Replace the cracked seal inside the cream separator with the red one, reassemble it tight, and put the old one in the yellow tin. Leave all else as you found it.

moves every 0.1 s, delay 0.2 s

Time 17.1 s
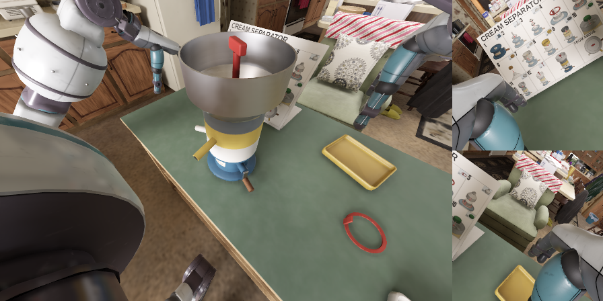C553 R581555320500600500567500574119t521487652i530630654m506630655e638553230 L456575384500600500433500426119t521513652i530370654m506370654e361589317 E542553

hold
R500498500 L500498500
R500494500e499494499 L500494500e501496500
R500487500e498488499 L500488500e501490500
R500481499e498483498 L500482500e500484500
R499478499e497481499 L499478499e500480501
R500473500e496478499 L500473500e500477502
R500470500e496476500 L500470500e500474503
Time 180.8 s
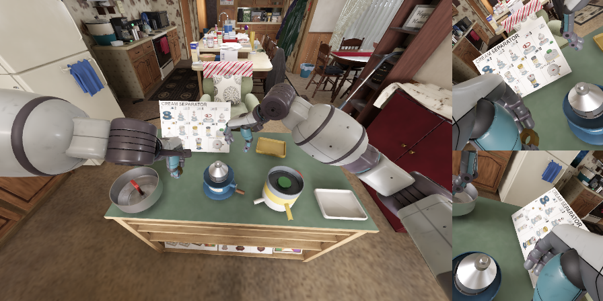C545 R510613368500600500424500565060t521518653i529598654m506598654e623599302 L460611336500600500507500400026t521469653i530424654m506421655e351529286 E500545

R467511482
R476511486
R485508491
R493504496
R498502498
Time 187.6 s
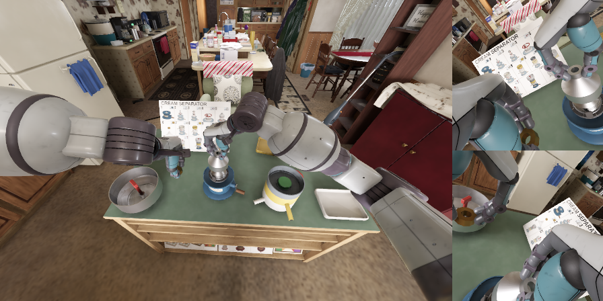C545 R494612358499600500424499565021t521536653i531575654m506580654e614601306 L460610336500600500506500400027t521469653i530424654m506421655e351527286 E500545

R510480510
R518488517
R526494524
R531501528
R532504530
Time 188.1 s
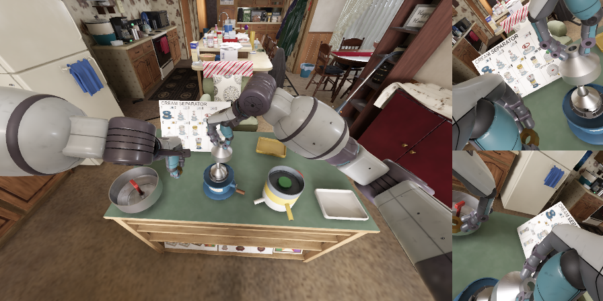C545 R499603363500600500424500565021t522536653i531575654m506579654e616596308 L460610336500600500506500400027t521469653i530424654m506421655e352527286 E500545

R531505530
R531505529
R529510526
R528515524
R524521522e510502491
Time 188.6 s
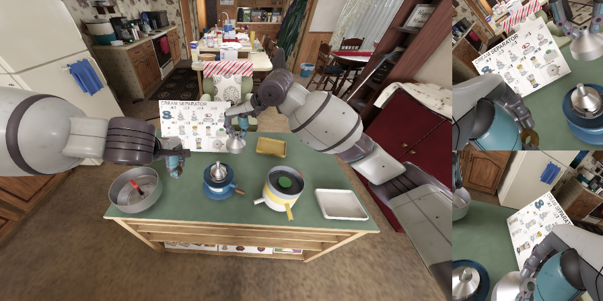C545 R516606379500600500424500565021t523536653i531575654m506579654e624594303 L460610336500600500506500400027t521469653i530424654m506421655e351527285 E500545

R522527520
R520534518
R519537518
R518538518
R516538517
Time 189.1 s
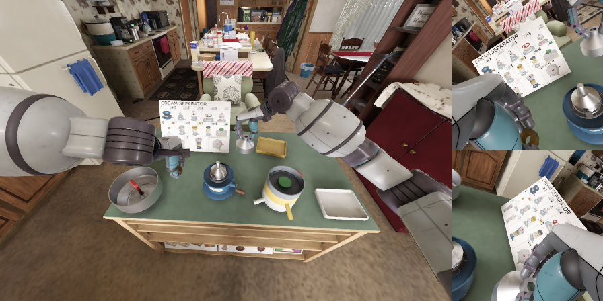C545 R527621389499600500424500564021t523536653i531575654m506579654e627597299 L460610336500600500506500400027t521469653i530424654m506421655e351527285 E500545

R511540512t501523493i499488496m501491496
R506540506
R502540501
R500538500
R500533499e499509493
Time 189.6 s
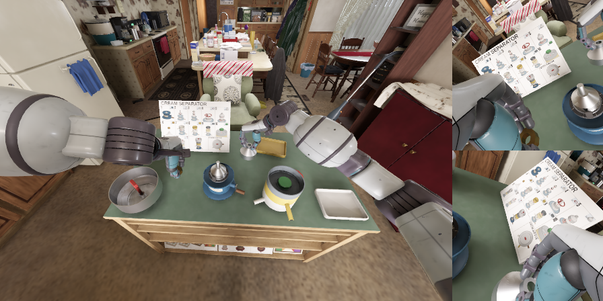C545 R532641394499600500424500565021t522536653i530575654m506579654e626604294 L460610336500600499506499400027t521469653i530424654m506421655e351527285 E500545

R499527499
R500517500
R499514499
R500510500
R499508500
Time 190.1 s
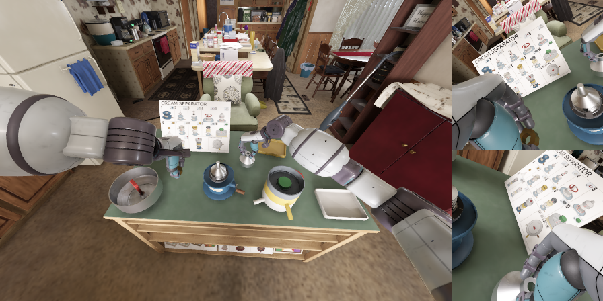C545 R532653394500600500424500565021t522536653i530575654m506580654e625608292 L460610336500600499506499400027t521469653i530424654m506421655e351527286 E500545

R500505500
R500502500
hold
hold
hold
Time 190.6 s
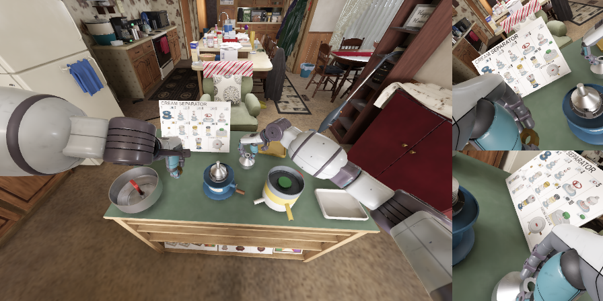C545 R532656394500600500424500565021t522536653i530575654m506580654e625609292 L460610336500600499506499400027t521469653i530424654m506421655e351527286 E500545

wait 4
R499499499
hold
R500499499
R501499500
hold
hold
hold
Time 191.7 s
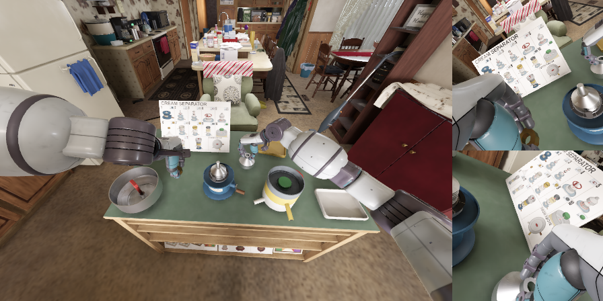C545 R532656394500600500424500565021t522536653i530575654m506580654e625609292 L460610336500600499506499400027t521469653i530424654m506421655e351527286 E500545

R500500500t501511497i499494498m500495498 Lt502480495i499507498
Rt499500500i500499500m500499500
Rt500499500i500501500m500501500
hold
Rt501500500i500501500m500501500
Ri500501500m500501500
Rt500496500i500505500m500505500
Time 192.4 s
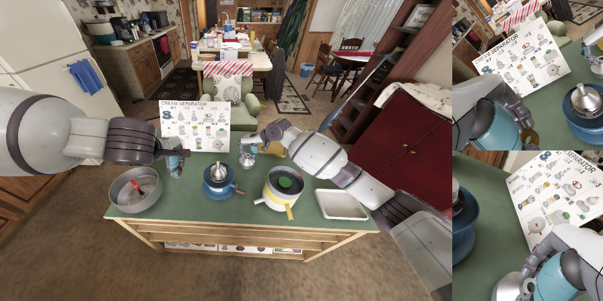C545 R532656394500600500424500565025t522534653i530577654m506581655e625609291 L460610336500600499506499400027t522469653i530423654m506421654e351527286 E500545

Rt499491499i500511500m500509499
Rt499488500i500514501m500511500
Rt500489500i500514500m500511500
Rt500494500
Rm500503500
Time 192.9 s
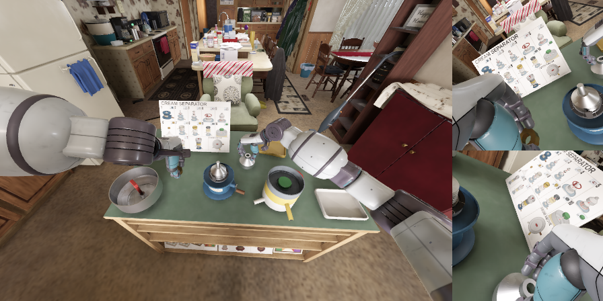C545 R532656394500600500424499565042t521526653i530587654m506590654e625609292 L460610336500600499506499400027t522469653i530423654m506421654e351527286 E500545

hold
Ri499501500
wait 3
R500497500
R500492500
R500484501
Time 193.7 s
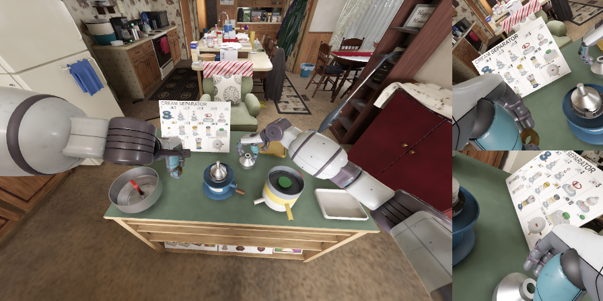C545 R532656394500600500424500565056t521520653i529596654m506596654e625609292 L460610336500600499506499400027t522469653i530423654m506421654e351527286 E500545

R500478501
R498472500 Lt500480495m500511495
R496468497500499500500
R492463492500498500500
R488460487500497500500
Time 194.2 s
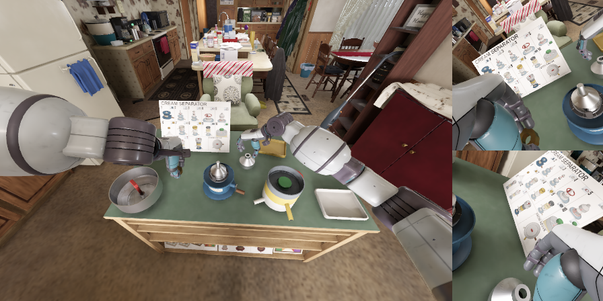C545 R531646394500600500424499565056t521520653i529596654m506596654e626606294 L460610336500600499506499400027t522469653i530423654m506421654e351527286 E500545

R484459483499496500500
R483458482499496500500
R483459481499495500500e500484511
R482462479500495500500
R479470477500495500500
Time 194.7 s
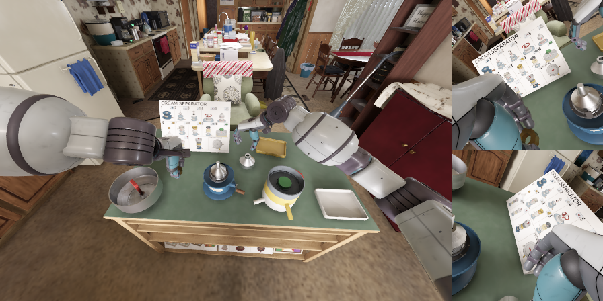C545 R525626387500600501420499560056t521520653i529596654m506596654e626599298 L460610336500600499506499400026t522469653i530423654m505421654e351527286 E500545

R476479474499495500500
R471489470499494500500
R467495467499493500500 Lt499480494i500507498
R466499465499493500500
R468499465499494500500
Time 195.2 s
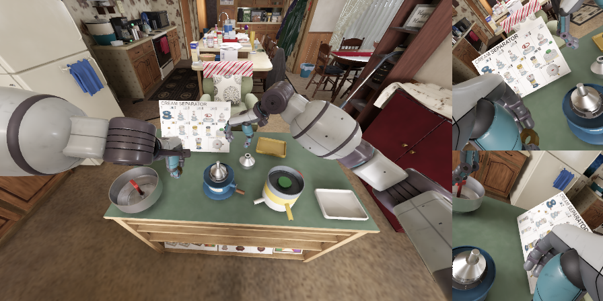C545 R513614374500600501415499552056t521520653i529596654m506596654e623598302 L460610336500600499506499400026t522469653i530423654m505421654e351527286 E500545

R469499465500494500500
R469500465500494500500
R470501467500494501500
R474501470499494501500
R481500478499496500500
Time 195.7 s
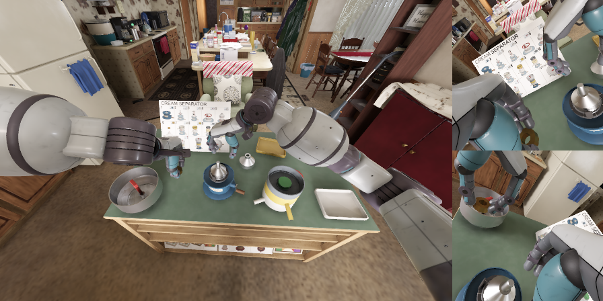C545 R498614358500600501410500544056t521520653i529596654m506596654e618600304 L460610336500600499506499400026t521469653i530423654m505421654e351527286 E500545

R489499485
R496499493500499500500
hold
hold
hold
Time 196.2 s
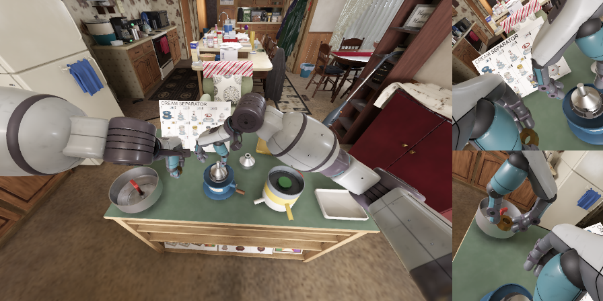C545 R490614348500600500408500538056t521520653i529596654m506596654e614603306 L460610336500600499506499400026t521469653i530423654m505421654e351527286 E500545

hold
Rt500499501i500502501m500499500
Rt500492502i499510502m500489496
Rt500480502i496522502m501469476
Rt500473499i493524499m502461452
Rt500475497i493522496m502473452
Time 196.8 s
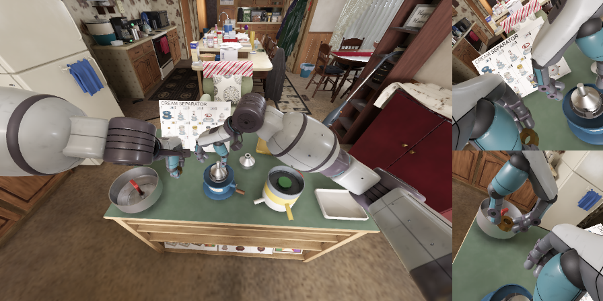C545 R490614348500600500407500538063t521511655i528607657m506582648e614603306 L460610336500600500506499400026t521469653i530423654m505421654e351527286 E500545

Ri496513496m502488467
Rm501499485
Rm500499491
Rm500500495
hold
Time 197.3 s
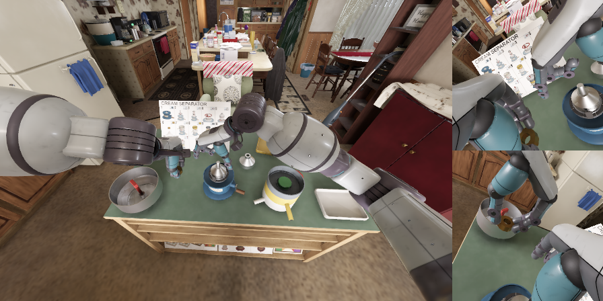C545 R490614348500600500408500538085t521487652i522629653m508555595e614603306 L460610336500600499506499400026t521469653i530423654m505421654e351527286 E500545

Rt500506501i500491502
R499501500t500510501i500487502
R499503499t500512501i500485502
R500507499t500512500i500488500
R500510499t500511500i500489500
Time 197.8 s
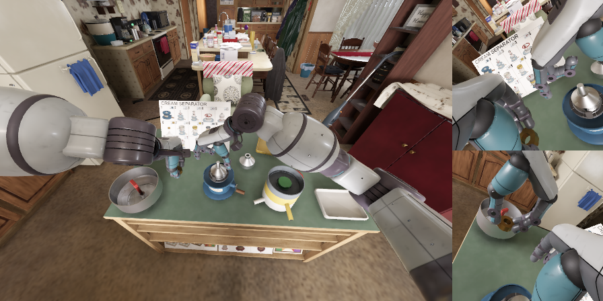C545 R489614348500600500407500538069t521496653i522617655m508554593e613603306 L460610336500600500506500400026t521469653i530423654m505421654e351527286 E500545

R500512499t500511500i500489500
R500513500t500511500i500489500e503503496
R500515501t500511500i500489500
R500515501t500511500i500489500
R500515501t500511500i500489500
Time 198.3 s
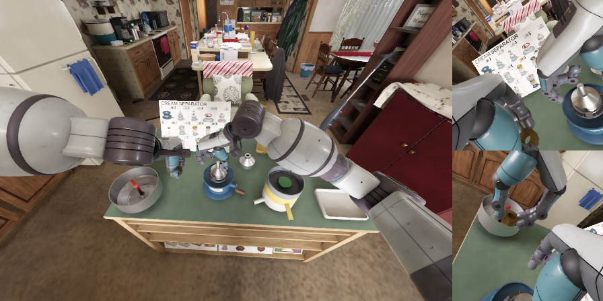C545 R489620347500600500407500538044t521513653i522599655m508554593e614605304 L460610336500600500506500400026t521469653i530423654m505421654e351527286 E500545

R500514501t500510500i500495500
R500513500t500508500i500495500
R500511499t500501500i500496500
R500509499t501507499i502487498m500500497
R500506499t500501500i500499500m500501500
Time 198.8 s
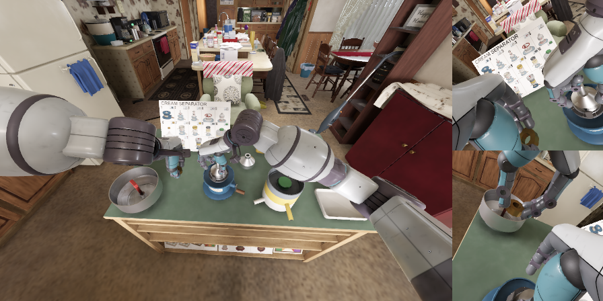C545 R489627347500600500407500538025t521526653i522589655m509554593e615608301 L460610336500600499506499400026t521469653i530423654m505421654e351527286 E500545

R500503500t500502500i500499500m500500501 Li499507498m501512495
Ri499506501
hold
hold
L498501502500501500500
L496502504500503500500
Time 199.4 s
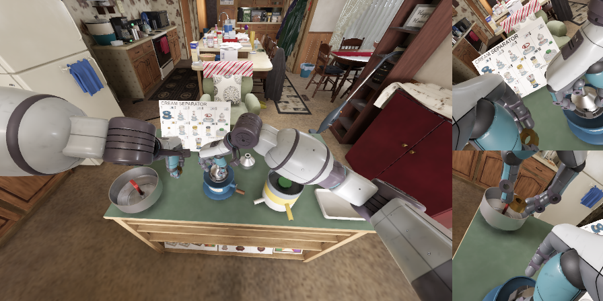C545 R489629347500600500407500538023t522528653i522587655m509554593e615609301 L460610336500600500506500400026t521469653i529423654m505421654e351527286 E500545

L493505508500507500500
L492507511500510500500
L490510514500512500500
L490511516501514500500
L489512517501515499500
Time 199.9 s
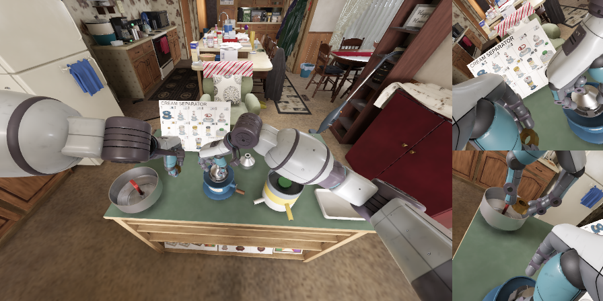C545 R489629347500600500407500538023t522528653i522588655m509554593e615609301 L457612339499600499496499400026t521469653i529423654m505421654e348530281 E500545

L488513516501515499500
L488512516500515499500
L489511516500515499500e494500489
L490510517500515499500e496499492
R500500500 L490511516501514500500
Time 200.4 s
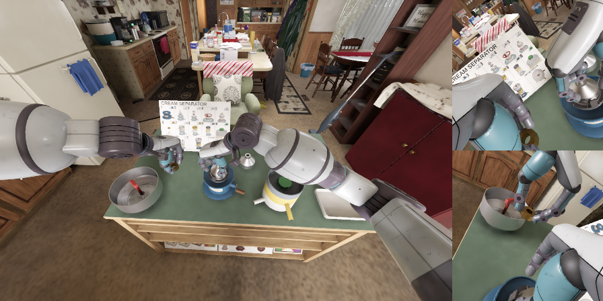C545 R489629347500600500407500538023t522528653i522588655m509554593e615609301 L452618348500600500471500404026t521469653i529423654m505421654e343533273 E500545

L491511516501514500500
L493514514500515500500e499506500
L495516513500515499500e500510501
L497519512500515499500e502509505
L498520511500515499500
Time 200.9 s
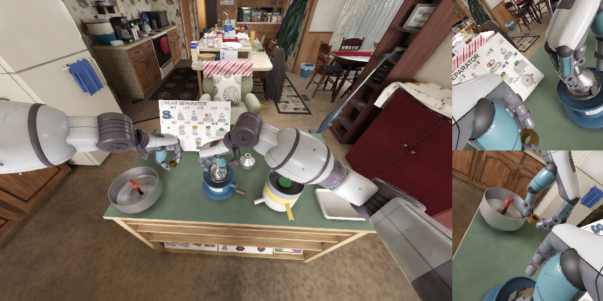C545 R489628347500600500407500538023t522528653i522588655m509554593e615608301 L448624355499600500447500415026t521469653i529423654m505421654e343535273 E500545

L498523510500515500500e505508511
L499519512500514500500e504511510
L500520512500514500500
L500522511500515500500
L500521512501515499500
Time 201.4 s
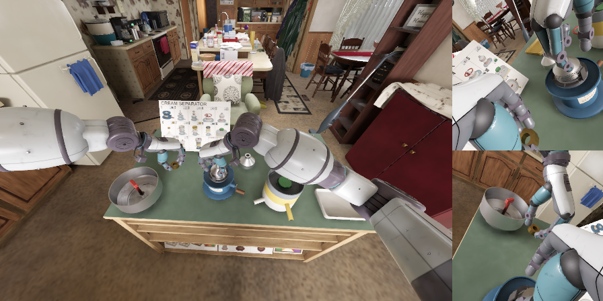C545 R489628347500600500407500538023t522528653i522588655m509554593e615609301 L447635361500600500427500431026t521469653i529423654m505421654e345539278 E500545

L500523512500515500500
L500522512500514500500
L500522510500513500500t499480495
L500524507500512500500e508516512
L499525505501510500500e508515511
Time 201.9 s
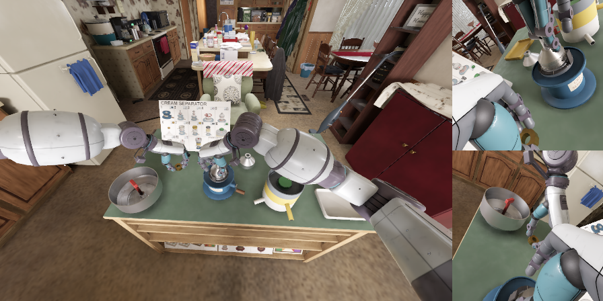C545 R489628347500600500407500538023t522528653i522588655m509554593e615609301 L447646367500600500412500452026t521469653i529423654m505421654e350544286 E500545

L499526504501507500500e507515509
L499527502500504500500e506516507
L499525501500502500500e506515506
L499522500500502500500e505512505
L500519500e504510504
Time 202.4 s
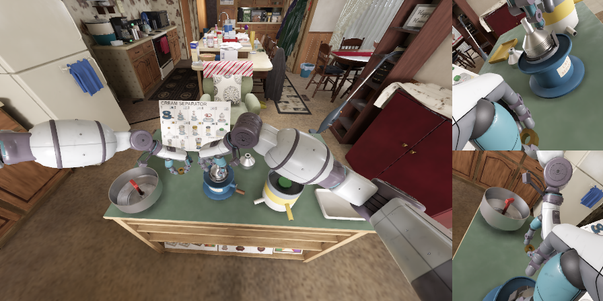C545 R489628347500600500407500538023t522528653i522588655m509554593e615609301 L447659369500600500407500464026t520469653i529423654m505421654e353553290 E500545

L500516499e503508503
L500511500501500500500e502506502
L500508500e501504501
L500507499e501504501
L500504500e501502501
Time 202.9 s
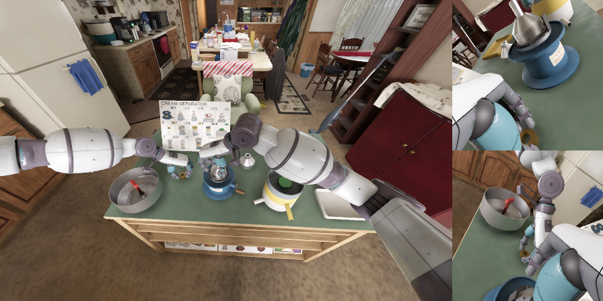C545 R489629347500600500407500538023t522528653i522588655m509554593e615609301 L447667369500600500406500466026t520469653i529423654m505421654e355557292 E500545

L501502499
hold
L500500500
hold
hold
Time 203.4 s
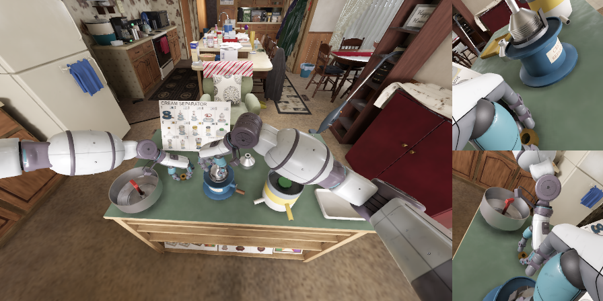C545 R489628347500600500407500538023t522528653i522588655m509554593e615609301 L447669369500600501406500466026t520469653i529423654m505421654e355557292 E500545

hold
Lt500490498i500504499m501506498
Lt500501500i500501500m500501500
Li500499500m500499500
hold
Lt500499500i500498500m500499500
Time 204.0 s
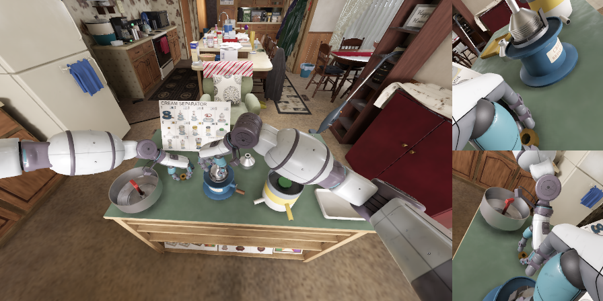C545 R489628347500600500407500538023t522528653i522588655m509554593e615609301 L447669369500600501406500466029t520471653i530423654m505420655e355557292 E500545

Lt500501500m500499500
Lt500504500i500494500m500495500
Lt501508500i500488500m500488500
Lt501510500i500486500m500486500
Lt501510500i500486500m501487500
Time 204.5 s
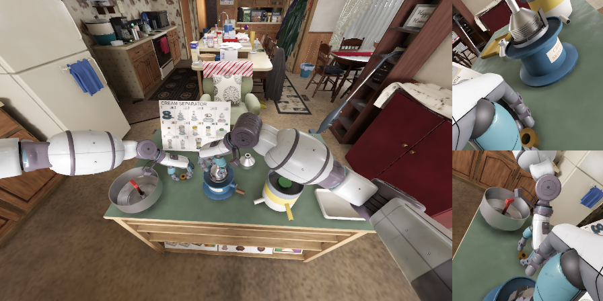C545 R489628347500600500407500538023t522528653i522588655m509554593e615609301 L447669369500600501406500466039t520475653i530416654m505414655e355557292 E500545

Lt500506500m501493500
Lt500502500
Lt500499500
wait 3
L500498500
L500494500
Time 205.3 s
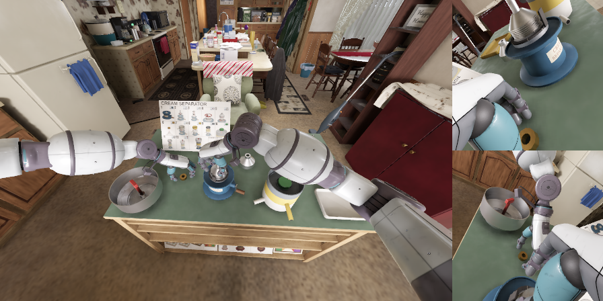C545 R489628347500600500407500538023t522528653i522588655m509554593e615609301 L447669369500600501406500466060t521483653i530402654m506402655e355557292 E500545

L500488500
L501482500
L500475500
L498469499e494484494
L497463499e493480492
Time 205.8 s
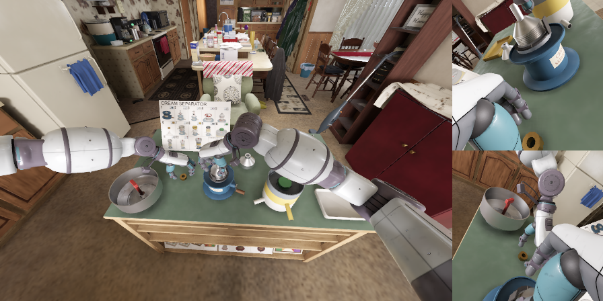C545 R489628347500600500407500538023t522528653i522588655m509554593e615609301 L447662369500600501406500466060t521482653i530402654m506402655e353554290 E500545

L499460498499499500500e493480491
L499455500499498500500e493481490
L498455501e493481490
L499456501500499500500e494482491
L500461500500499500500
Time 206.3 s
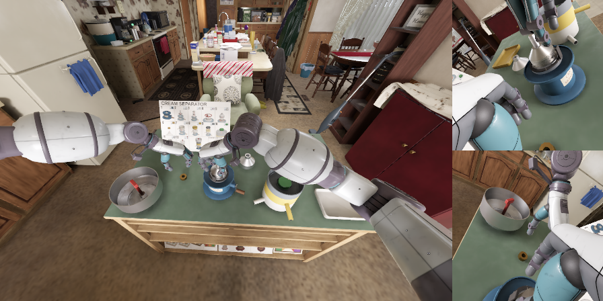C545 R489629347500600500407500538023t522528653i522588655m509554593e615609301 L446642369500600501407500464060t521482653i530402654m506402655e350545286 E500545

L501471499
L500482499499499500500
hold
L500498500
hold
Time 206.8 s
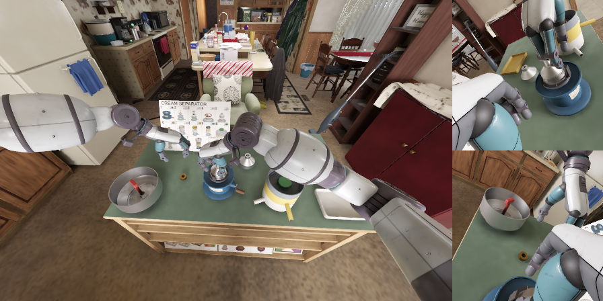C545 R489628347500600500407500538023t522528653i522588655m509554593e615609301 L446629368500600500407500462060t521482653i530402654m506402655e348540283 E500545

hold
hold
R500501500
R500503500
R501507500
R501511501
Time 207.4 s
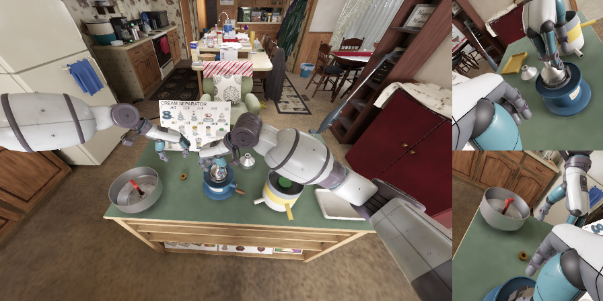C545 R489629347500600500407500538023t522528653i522588655m509554593e615609301 L446629368500600500407500462060t521482653i530402654m506402655e348540283 E500545

R501514501
R500515501
R500516500
R500516500
R501514500
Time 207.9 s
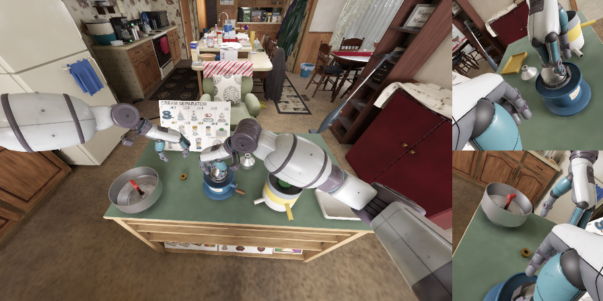C545 R489635348500600500407500538023t522528653i522588655m509554593e615611298 L446629368500600500407500462060t521482653i530402654m506402655e348540283 E500545

R501512500
R500509500
hold
R500501500
hold
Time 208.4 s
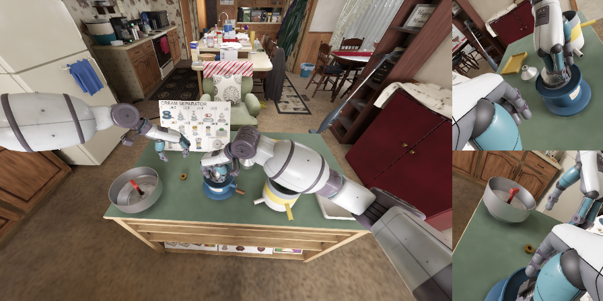C545 R489641348500600500407500538023t522528653i522588655m509554593e615614296 L446629368500600500407500462060t521482653i530402654m506402655e348540283 E500545

hold
Rt500504500i500497500
Rt500505500i501495500
Rt500505500
Rt500504500i501495500
Rt500504500i500496500
Ri500496500
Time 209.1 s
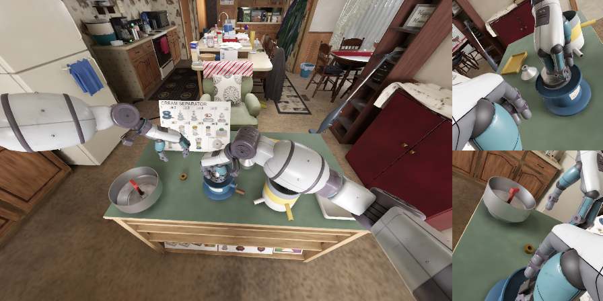C545 R490641348500600500407500538016t522533653i523583655m509554593e616614296 L446629368500600500407500462060t521482653i530402654m506402655e348540283 E500545

Rt499503500i500496500
Rt499504500i500496500
Ri501496500
Rt500504500i500495500
Rt500504500i500495500
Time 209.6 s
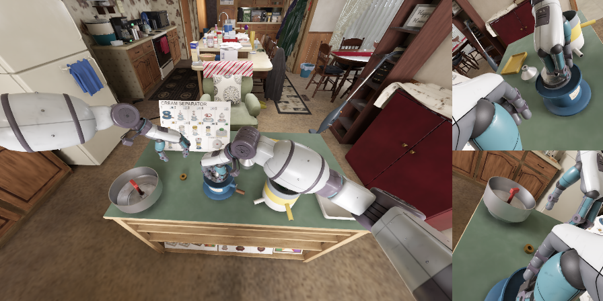C545 R490641348500600500407500538007t521538653i524577655m509554593e616614296 L446629368500600500407500462060t521482653i530402654m506402655e348540283 E500545

Rt500504500i500495500
Rt500501499i500498499
Rt501504498i501495498m500500498
Rt501508497i501492497m500499496
Rt501508498i501493498
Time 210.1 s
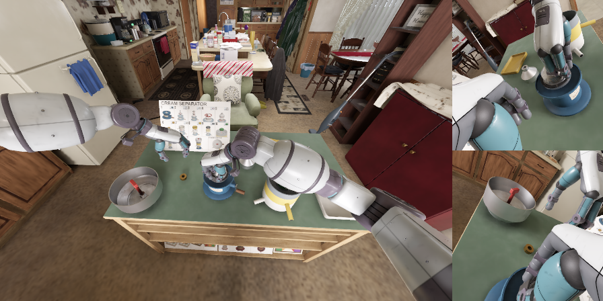C545 R490641348500600500407500538003t521540653i524573655m509554593e616614296 L446629368500600500407500462060t521482653i530402654m506402655e348540283 E500545

Rm500500496
Rm500500496
Rm500500496
Rm500500496
hold
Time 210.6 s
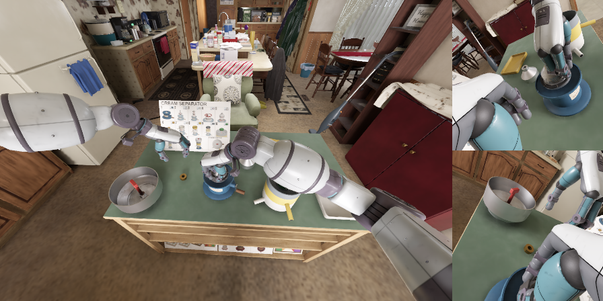C545 R490641348500600500407500538002t521541653i524573655m509554587e616614296 L446629368500600500407500462060t521482653i530402654m506402655e348540283 E500545

Rm500500496
hold
R500498500m500500496
R499496500
R499495500
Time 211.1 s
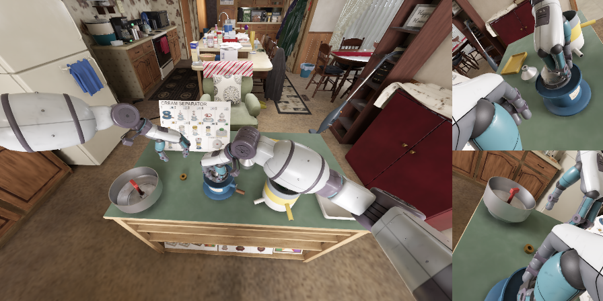C545 R490641348500600500407500538002t521541653i524573655m509554581e616614296 L446629368500600500407500462060t521482653i530402654m506402655e348540283 E500545

R499495500m500502499
R500494499
R500494499
R500494500
R499496500
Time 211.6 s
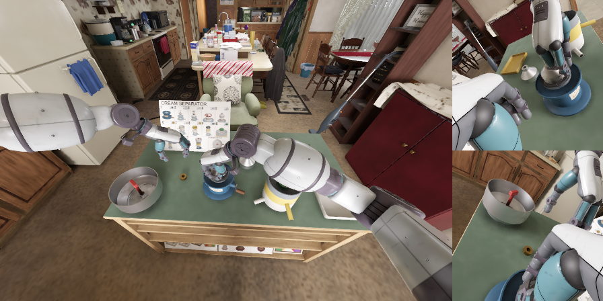C545 R489638347500600500407500538003t521541653i524573655m509556579e615613297 L446629368500600500407500462060t521482653i530402654m506402655e348540283 E500545

R499497500
hold
hold
hold
R500498501
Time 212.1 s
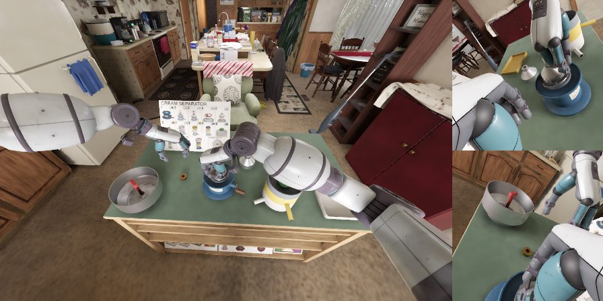C545 R489636347500600500407500538003t521541653i524573655m509556579e615612298 L446629368500600500407500462060t521482653i530402654m506402655e348540283 E500545

R501496501
R501492501
R502489500
R502483500
R502478499
R500474499
